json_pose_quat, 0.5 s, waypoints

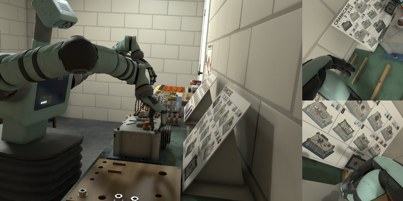R 529 -11 981, -1 0 -100, 92 -39 -1, 11, tips 11 26 104, 17 50 106, 3 50 106. L 364 361 1093, 0 0 -100, -98 19 0, 66, tips 13 0 105, 20 -79 106, 5 -78 105. Camera 742 -872 1241, -26 95 -18, 96 28 6
{"right": {"position": [0.529, -0.011, 0.981], "rotation": [0.005, -0.833, -0.554, 0.005], "gripper": 0.011, "thumb": [0.011, 0.026, 0.104], "index": [0.017, 0.050, 0.106], "middle": [0.003, 0.050, 0.106]}, "left": {"position": [0.364, 0.361, 1.093], "rotation": [0.001, -0.635, 0.773, -0.002], "gripper": 0.066, "thumb": [0.013, 0.000, 0.105], "index": [0.020, -0.079, 0.106], "middle": [0.005, -0.078, 0.105]}}

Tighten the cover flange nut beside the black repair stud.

{"right": {"position": [0.529, -0.010, 0.981], "rotation": [-0.001, -0.962, -0.273, 0.003], "gripper": 0.000, "thumb": [0.016, 0.039, 0.101], "index": [0.017, 0.040, 0.103], "middle": [0.004, 0.046, 0.104]}, "left": {"position": [0.365, 0.361, 1.093], "middle": [0.006, -0.079, 0.105]}}
